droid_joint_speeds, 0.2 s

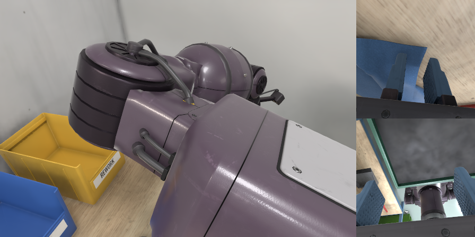R joints 104 38 -53 107 -86 109 -89, 567 17 1088, 0 0 -100, 0 -100 0, 94. L joints -19 110 21 108 102 -65 -32, 530 513 937, 1 0 -100, -79 -61 -1, 26. Torso joints 155. Camera 14 433 1385, 74 35 -57, 36 -93 -11

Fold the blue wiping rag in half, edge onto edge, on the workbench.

[0.00, 0.00, 0.00, 0.00, 0.00, 0.00, 0.00, 0.00, -0.16, 0.22, -0.17, 0.02, 0.05, 0.35, -0.29, 0.72, 0.000]
